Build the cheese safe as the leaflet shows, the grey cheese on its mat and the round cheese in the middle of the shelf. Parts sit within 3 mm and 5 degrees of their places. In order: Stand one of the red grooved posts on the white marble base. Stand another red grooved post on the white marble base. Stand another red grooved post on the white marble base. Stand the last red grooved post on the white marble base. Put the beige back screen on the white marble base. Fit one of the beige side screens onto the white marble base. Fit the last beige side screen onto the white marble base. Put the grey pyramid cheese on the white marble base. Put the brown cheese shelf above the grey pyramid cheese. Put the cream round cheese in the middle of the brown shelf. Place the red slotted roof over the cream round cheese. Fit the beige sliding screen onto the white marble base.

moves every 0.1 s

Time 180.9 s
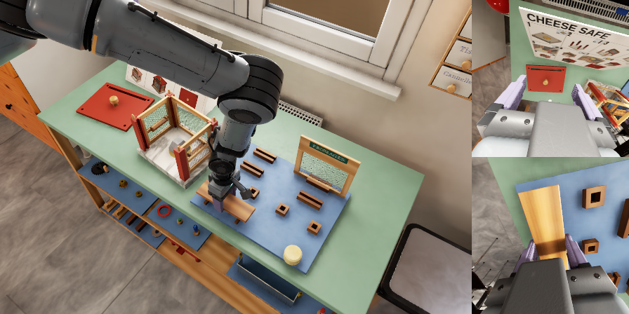C552 R490735388500600500556500583055e505597359 L400664542499600500584501445094e356624466

R500491500
R501489500
R501485501
R501480501
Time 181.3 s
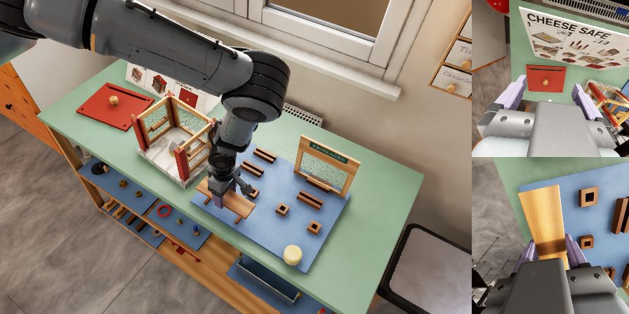C552 R490729388500600500556500583055e507593357 L400664542499600500584501445094e356624466

R501474502
R502470502
R502469502
R503469502e507479489
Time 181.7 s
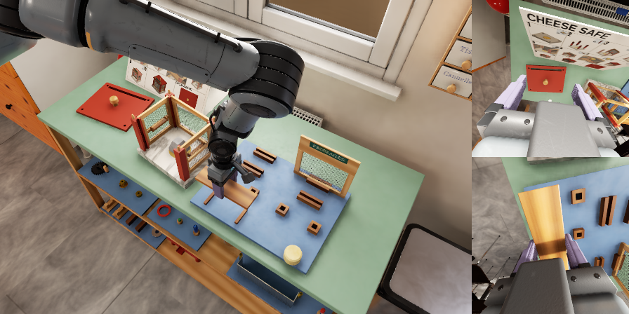C552 R491716389500600500556500583055e510585351 L400664542499600500584501445094e356624466

R503468503e506479490
R503468504
R503469504
R502470504
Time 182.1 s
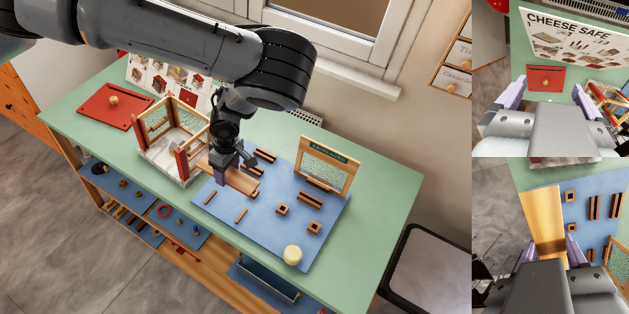C552 R492702391500600500556500583055e512576345 L400664542499600500584501445094e356623466

R500470504
R497471506
R492476512
R486483517500501500500
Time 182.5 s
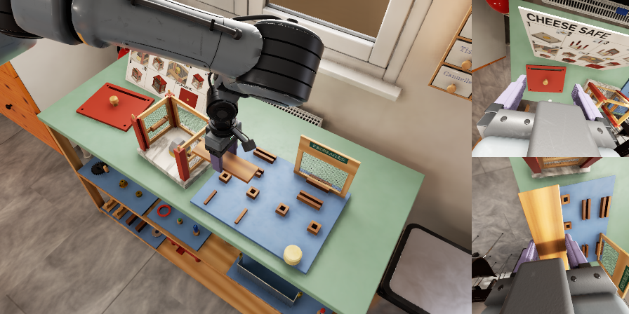C552 R490690395500600500556500583055e513572342 L400664542499600500584501445094e356623466

R481491522
R479497524500501500500e503506529
R480500525500502500500
R481500525
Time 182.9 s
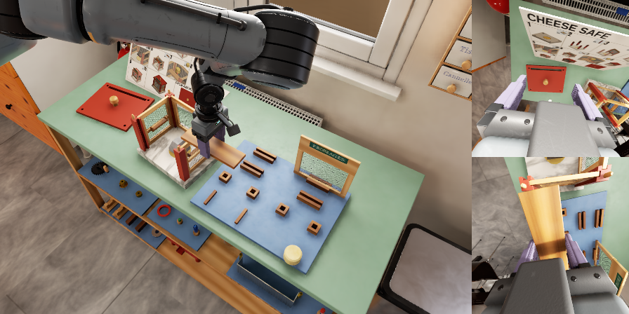C552 R481689405500600500558500581055e514574353 L400664542499600500584501445094e356624466

R481499525500501500500
R481498525500501500500
R480499526500501500500
R479500526500501500500
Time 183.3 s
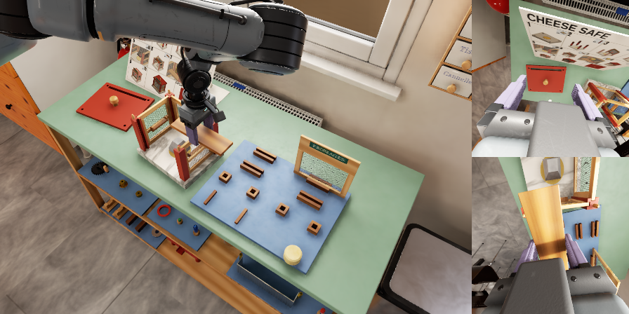C552 R472689416500600500559500580055e512578366 L400664542499600500584501445094e356624466

R480500526500502500500
R482499524e493505530
R481499524500501500500e492504530
R480500524500501500500e490506529
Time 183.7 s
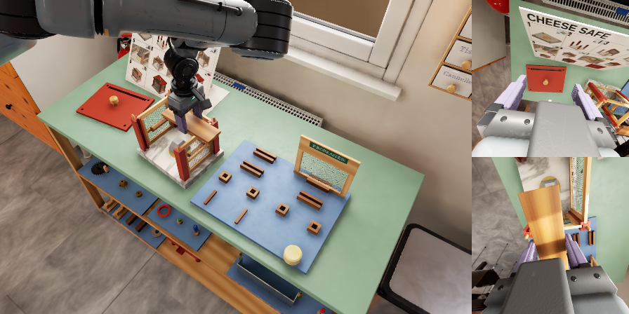C552 R465689426500600500561500579055e509581380 L400664542499600500584501445094e356624466

R478500524500501500500e489507528
R479500525500502500500e487508528
R480500525e486507528
R480502524500501500500e485506527
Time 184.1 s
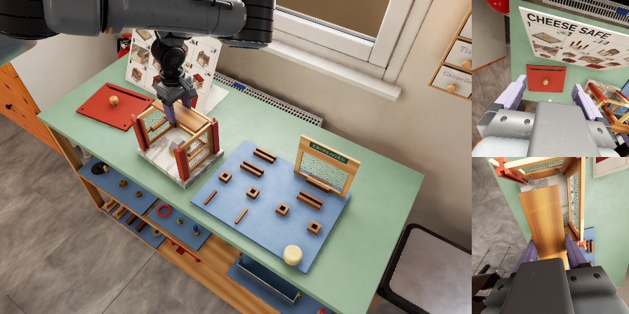C552 R454689438500600500563500578055e503585392 L400664542499600500584501445094e356624466

R482509522
R485516518501501500500
R489519511
R494519505
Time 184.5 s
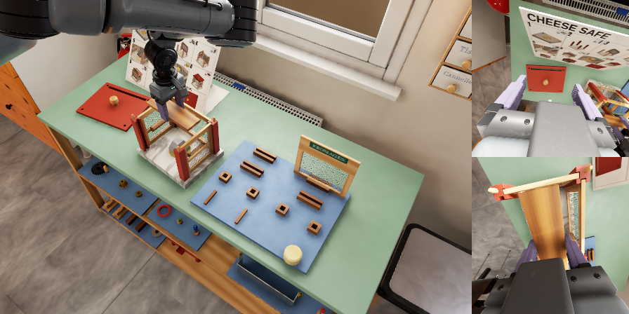C552 R449695444500600500564500577055e497589400 L400664542499600500584501445094e356624466

R497516502500500500500
R498512500
hold
hold
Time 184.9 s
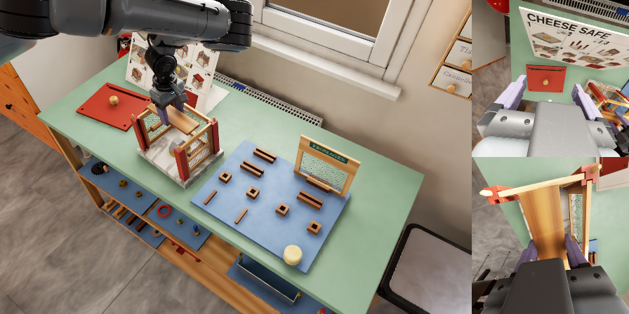C552 R448700445500600500564500577055e494592401 L400664542499600500584501445094e356624466

R500500500
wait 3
R500501500
R500503500
R500505500
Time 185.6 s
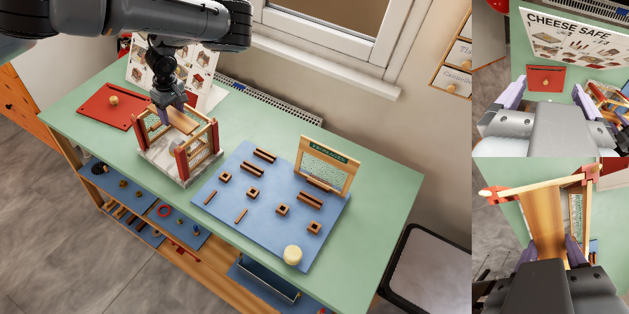C552 R448701445500600500564500577055e494593401 L400664542499600500584501445094e356624466

R501505500
R501504500
R500503500
R499503500
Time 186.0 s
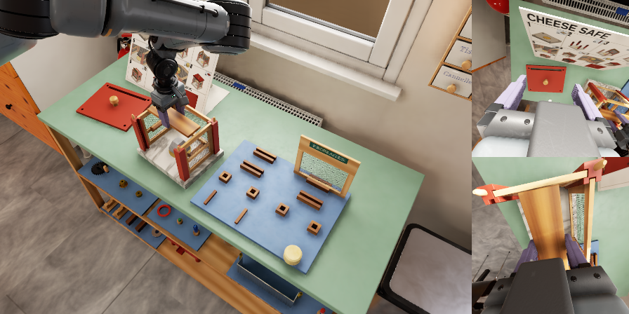C552 R448703444500600500564500577055e494594401 L400664542499600500584501445094e356624466

R500503500
R500504500
R501505500
R500505500
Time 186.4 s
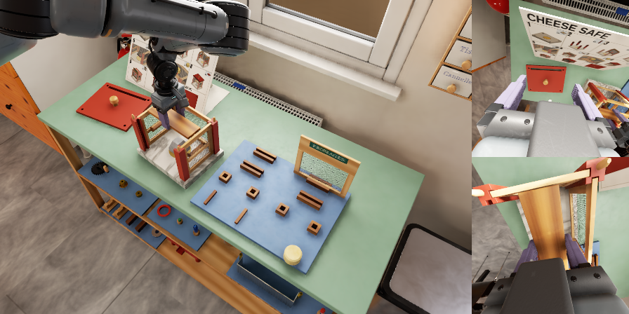C552 R448705445500600500564500577055e493595401 L400664542499600500584501445094e356624466

R500506500
R500506500
R500505500
R500504500
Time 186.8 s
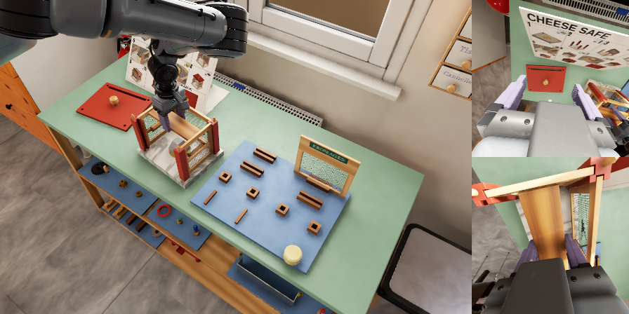C552 R448707444500600500564500577055e492596401 L400664542499600500584501445094e356624466

R500505500
R500505500
R500505500
R500505500
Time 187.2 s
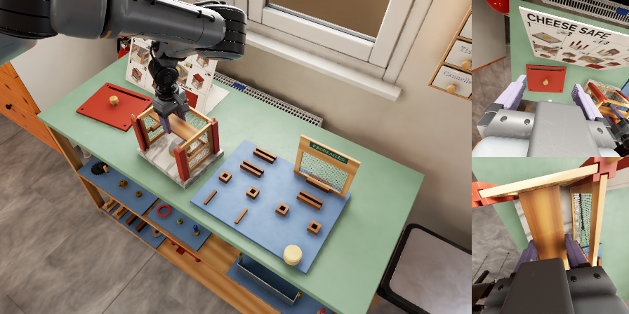C552 R448710444500600500564500577055e491597401 L400664542499600500584501445094e356624466

R500505500
R500505501
R500506501
R499506500
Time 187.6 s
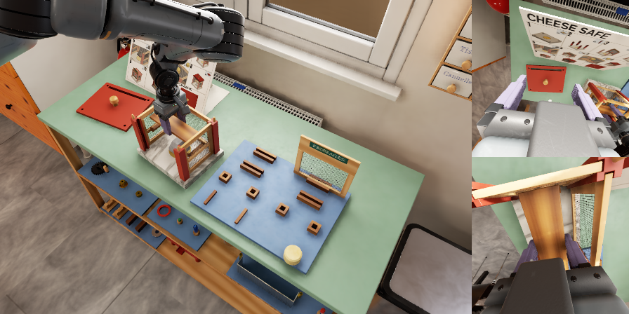C552 R448712445500600500564500577055e490599401 L400664542499600500584501445094e356624466

R499505500
R500505500e499500502
R501505499e499500502
R501505499
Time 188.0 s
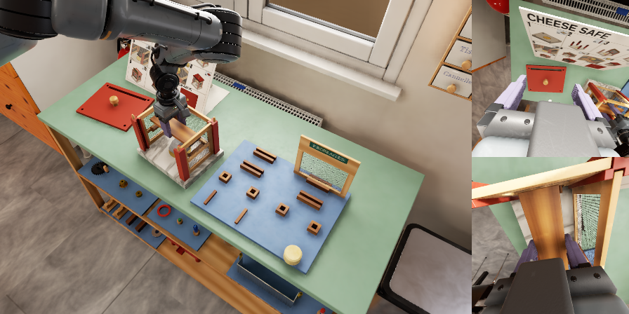C552 R448715444500600500564500577055e489599402 L400664542499600500584501445094e357624466

R500505500
R500505500
R500505500
R500506500
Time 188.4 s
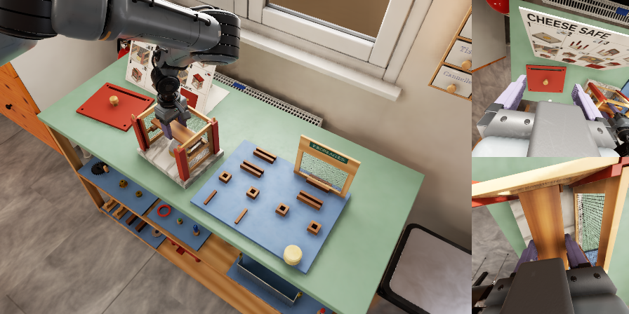C552 R448717444500600500564500577055e488600402 L400664542499600500584501445094e357624466

R499506500
R500505500
R501505500
R501505500
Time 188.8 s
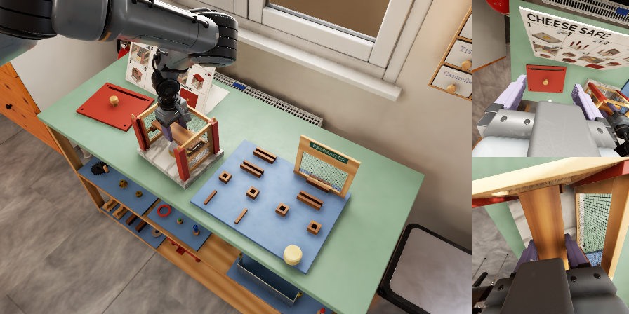C552 R448719444500600500564500577055e487602402 L400664542499600500584501445094e357624466

R500505500
R500504500
R500502500
R500501500
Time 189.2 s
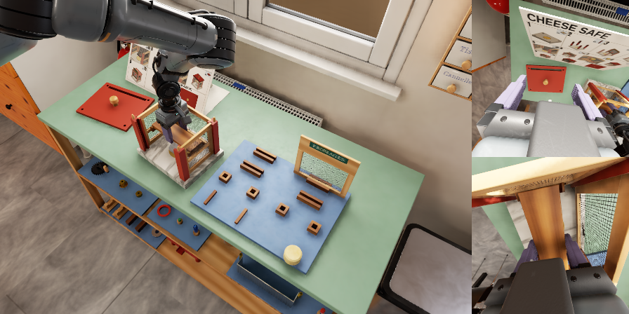C552 R448721445500600500564500577055e486603402 L400664542499600500584501445094e357624466

hold
R500500500
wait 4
R500501500
hold
R500502500
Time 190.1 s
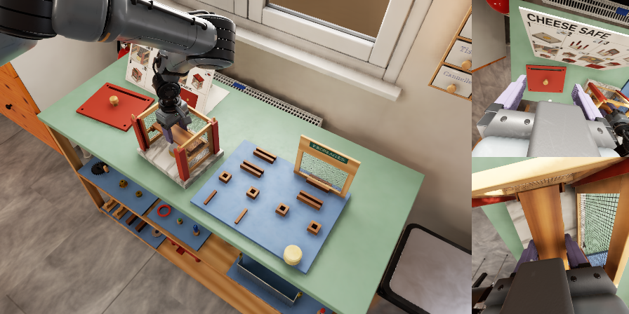C552 R448722445500600500564500577055e486603402 L400664542499600500584501445094e357624466

hold
R500502500
R500502500
R500502500
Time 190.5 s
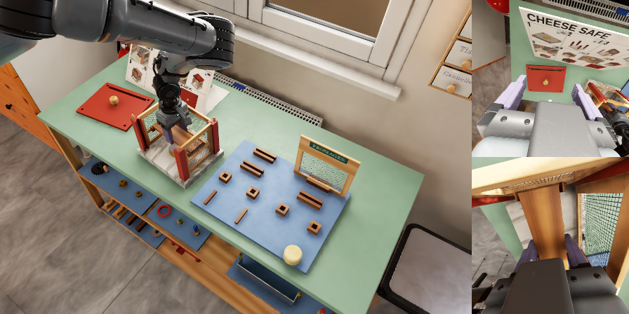C552 R448723444500600500564500577055e485603402 L400664542499600500584501445094e357624466

R500502501
R500502501
R500500500
hold
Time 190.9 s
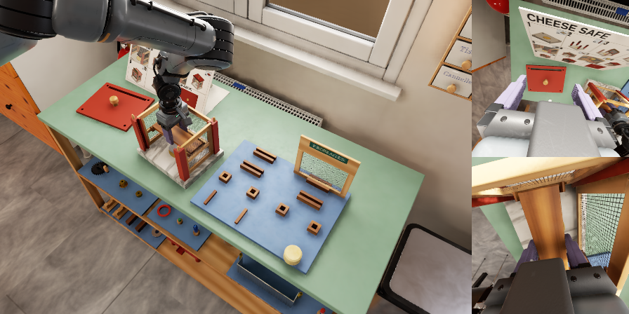C552 R448723445500600500564500577055e485604402 L400664542499600500584501445094e357624466

hold
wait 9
R500500500500500501515
hold
hold
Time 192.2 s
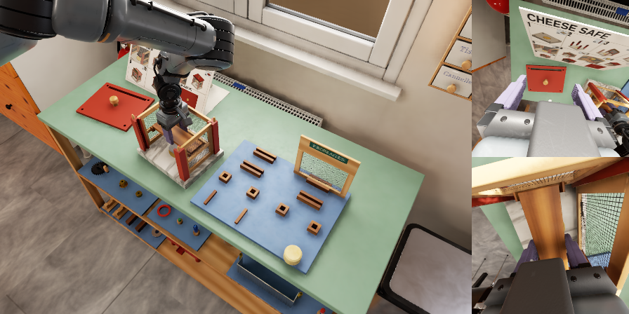C552 R448723444500600500564500577059e485604402 L400664542499600500584501445094e357624466

hold
hold
hold
R500493500
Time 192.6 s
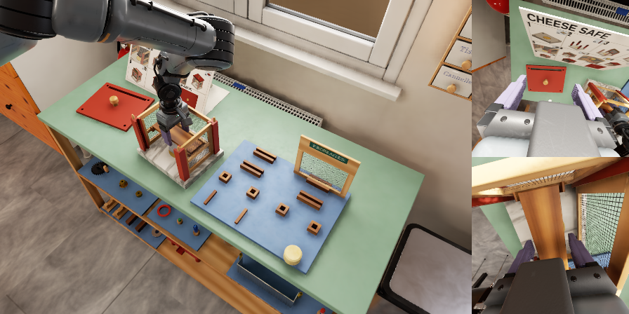C552 R448723444499600500564500577070e485604402 L400664542499600500584501445094e357624466

R501484500
R503475500
R503470499500500500503
R501473500500500500503
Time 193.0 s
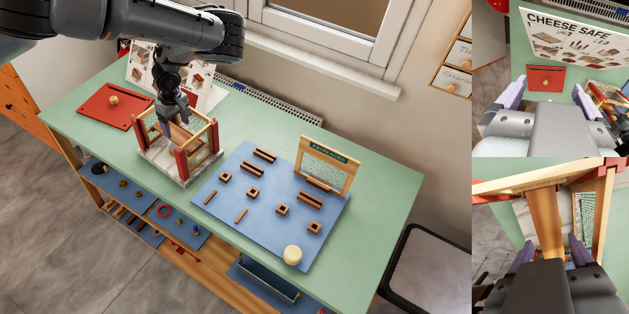C552 R449711444499600501564500577070e491599400 L400664542499600500584501445094e357624466

R499482499500500500503
R499491500500500500503
hold
hold
hold
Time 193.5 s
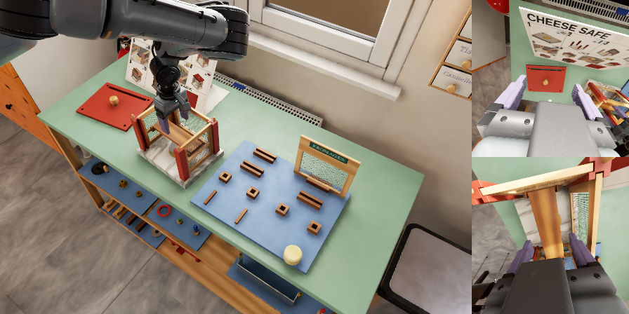C552 R449708444499600501564500577073e493597400 L400664542499600500584501445094e357624466

hold
hold
R500495499
R499488499
R499482501
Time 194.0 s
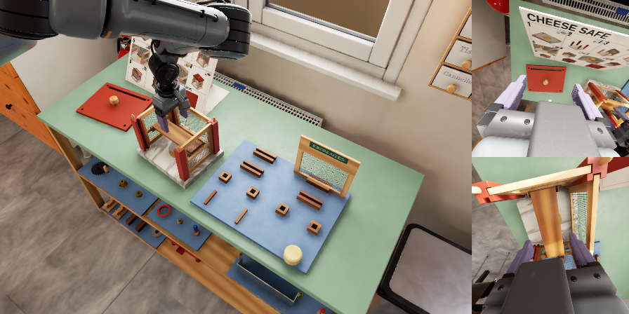C552 R448704444499600501564500577073e493596399 L400664542499600500584501445094e357624466

R499477501e506487504
R502469497
R506465492499500500503
R513472485
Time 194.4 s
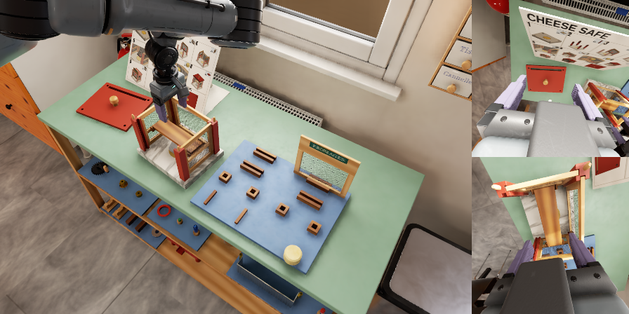C552 R450691442500600500564500577073e498589398 L400664542499600500584501445094e357624466

R519482478
R523492473
R524499472
R525502472
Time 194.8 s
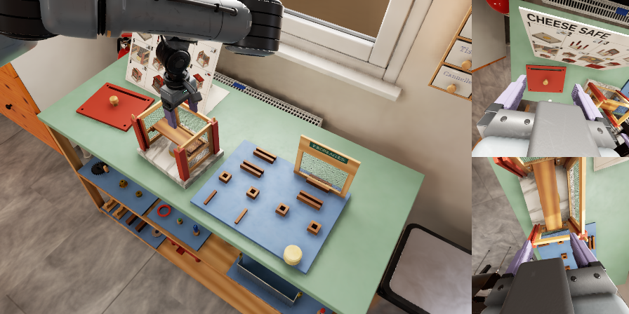C552 R459688432500600500564500577076e506584386 L400664542499600500584501445094e357624466

R526503472e513490468
R527503472
R528502473
R527502472
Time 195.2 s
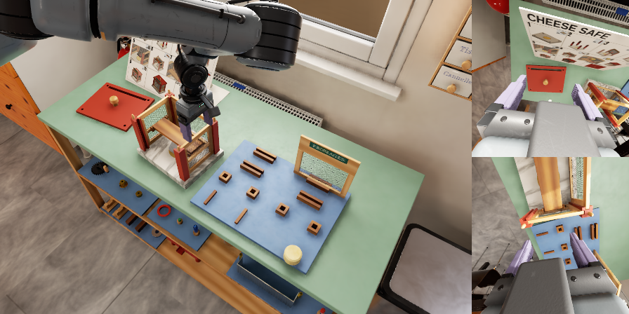C552 R472689418500600500564500577076e511580371 L400664542499600500584501445094e357624466

R526501473
R526502472
R526504472
R526507472
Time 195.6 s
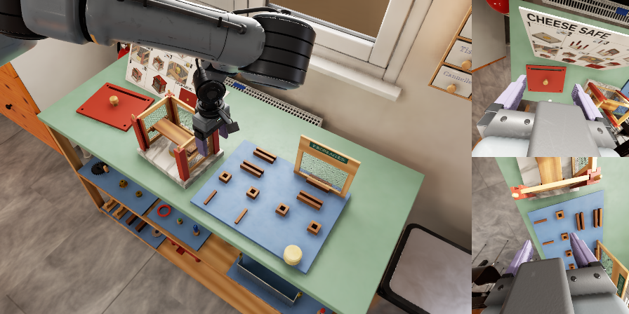C552 R484690406499600500564501577076e513576356 L400664542499600500584501445094e357624466

R526509473e500492472
R525511473e499493476
R524512473e498494478
R523512471e498493478
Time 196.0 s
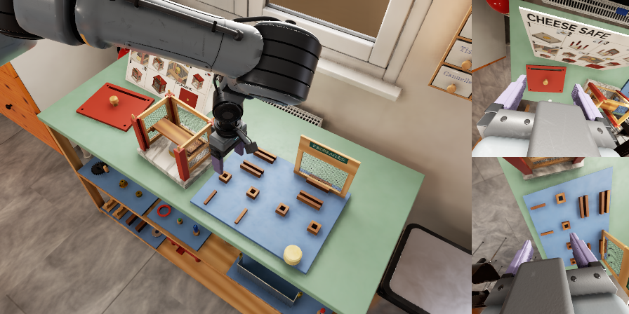C552 R495695394499600500564501577076e513573345 L400664542499600500584501445094e357624466

R523511471
R524511473
R523512473
R524512473
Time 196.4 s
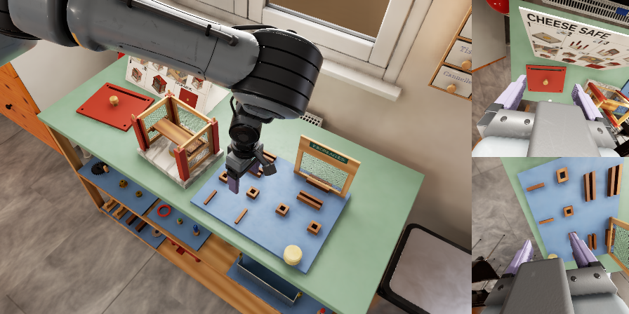C552 R504700384499600500564500577076e512572337 L400664542499600500584501445094e357624466

R525512472
R525511474
R524512474
R525512473500499499500
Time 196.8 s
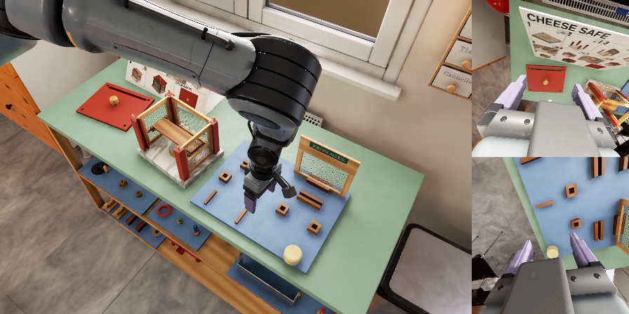C552 R516706371499600500563501577076e510571332 L400664542499600500584501445094e357624466

R527512472
R526512473
R525512475
R523512476
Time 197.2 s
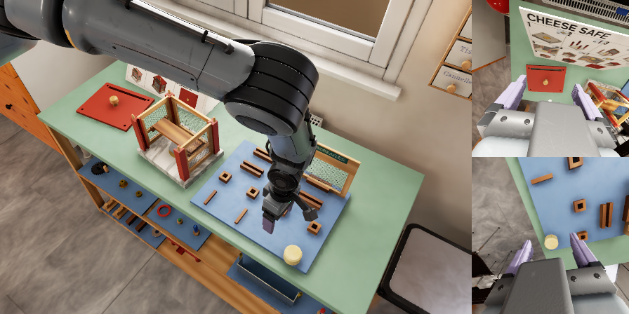C552 R526711360500600500563500578076e510573331 L400664542499600500584501445094e357624466

R523513476e500508505
R522517475e500512509
R520520478e499516512
R513522484
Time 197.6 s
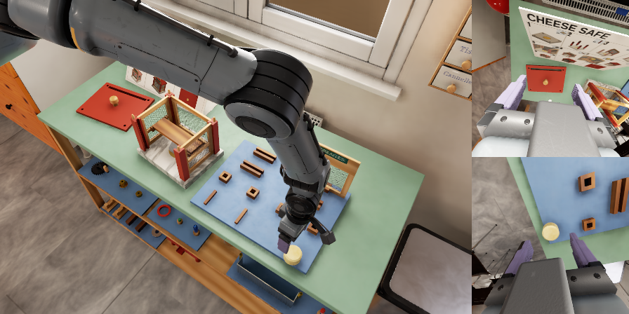C552 R536719349500600500563500578076e509578335 L400664542499600500584501445094e357624466

R507522490
R504519496
R503515499
hold
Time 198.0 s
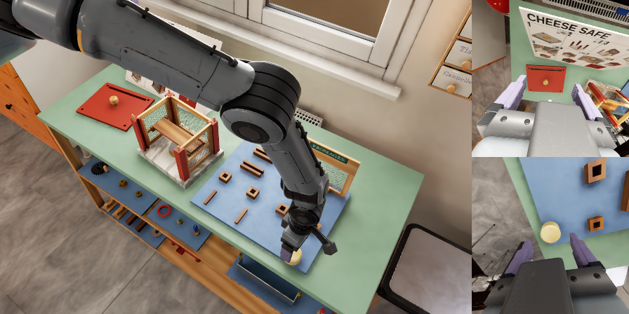C552 R538727347500600500563500578076e508587340 L400664542499600500584501445094e356624466

R500502500
hold
hold
hold
hold
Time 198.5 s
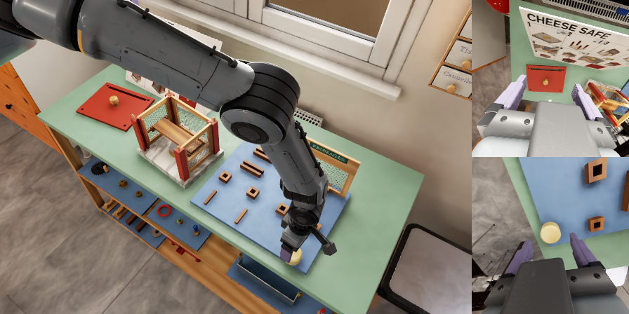C552 R538727347500600500563500578076e507587340 L400664542499600500584501445094e356624466

R500503500500500500497
R500506500500500500496
R499510500
R500514499500500500497
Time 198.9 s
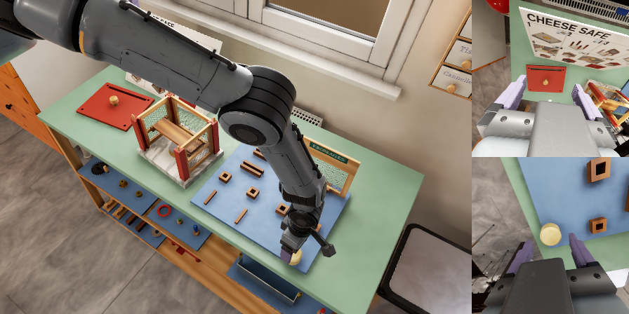C552 R538729347500600500563500578072e507590341 L400664542499600500584501445094e356624466

R501518499
R502520500
R500518500
R499515500500500500497
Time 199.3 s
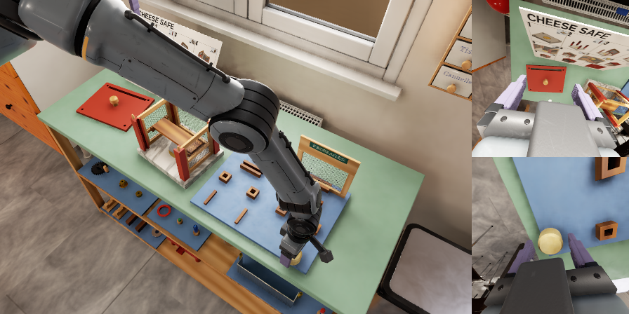C552 R538738347500600500563500578066e502599346 L400664542499600500584501445094e356624466

R500511499
R500508500
hold
R500501500
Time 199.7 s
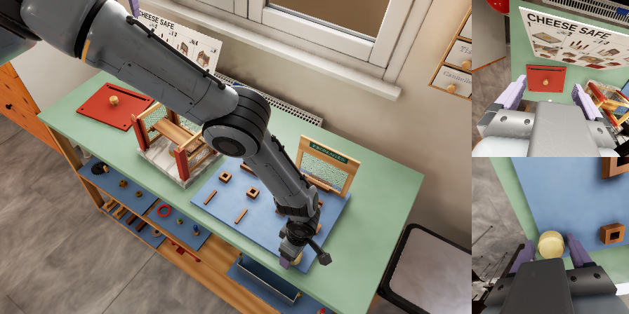C552 R538741347500600500563500578066e499604348 L400664542499600500584501445094e356624466

hold
hold
hold
R500500500500500500497
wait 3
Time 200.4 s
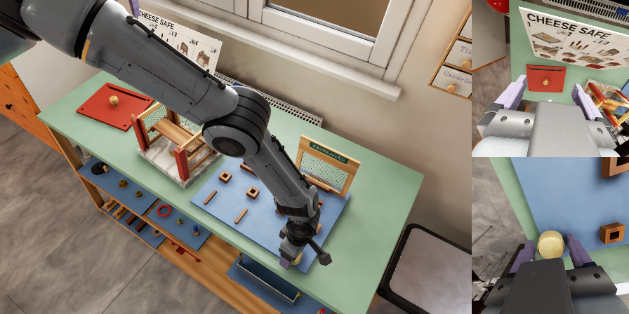C552 R538741347500600500563500578064e499604348 L400664542499600500584501445094e356624466

R500500500500500500497
R500500500500500500497
R500500500500500500497
R500500500500500500497
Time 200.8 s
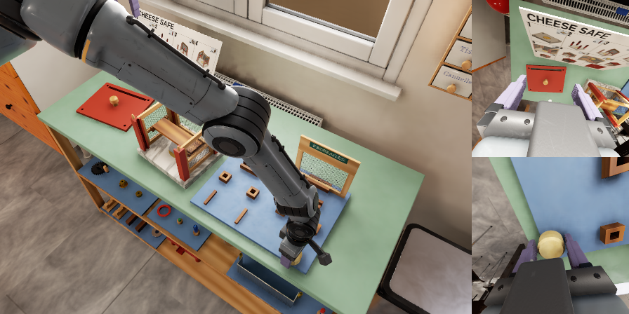C552 R538741347500600500563500578058e499604348 L400664542499600500584501445094e356624466

R500500500500500500497
R500500500500500500497
R500500500500500500497
R500500500500500500497
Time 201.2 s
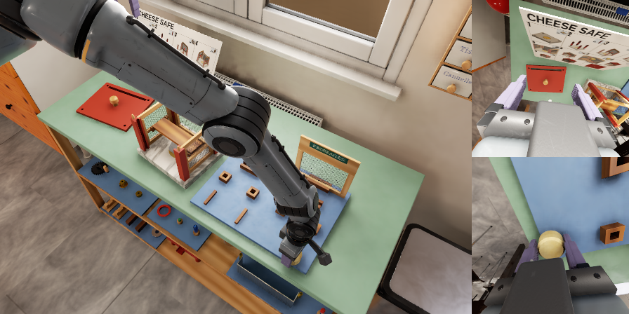C552 R538741347500600500563500578051e499604348 L400664542499600500584501445094e356624466

R500500500500500500497
R500500500500500500497
R500500500500500500497
hold
R500500500500500500497
hold
R500500500500500500497
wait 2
R500496500
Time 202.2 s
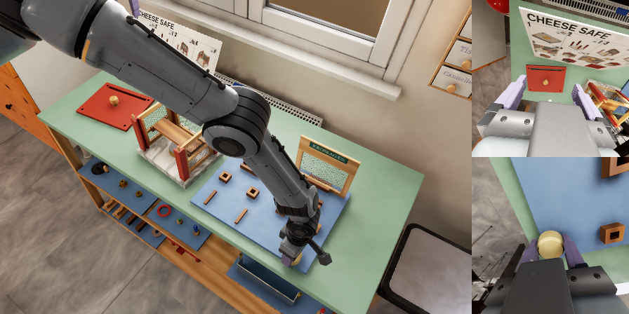C552 R538741347500600500563500578049e499604348 L400664542499600500584501445094e356624466

R500492500
R501487499
R500484499
R500486499
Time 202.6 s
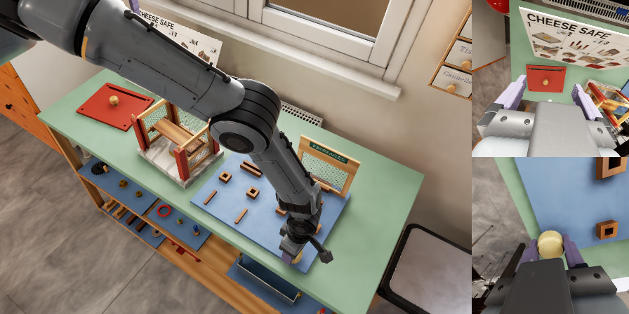C552 R538737347500600500563500578049e503597345 L400664542499600500584501445094e356624466

R500489500
R499490501
R499489501
R497485501
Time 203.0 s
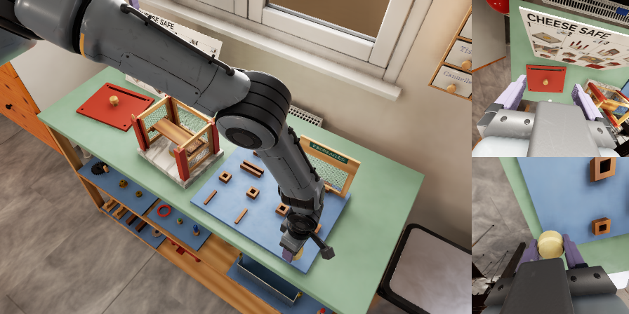C552 R538732347500600500563500578049e506592342 L400664542499600500584501445094e356624466

R495480502e509477491
R495476505
R493474510
R489476515
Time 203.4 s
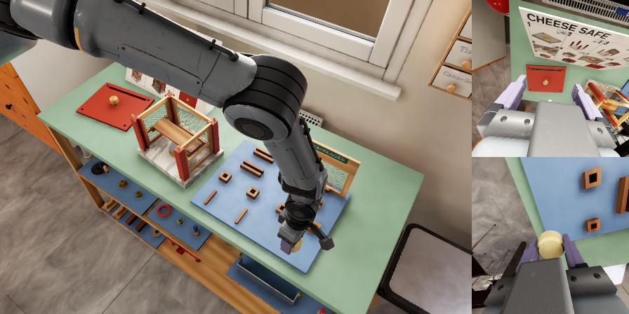C552 R535721349500600500563500578049e509581337 L400664542499600500584501445094e357624466

R485478519
R483481521
R482484522
R481487523
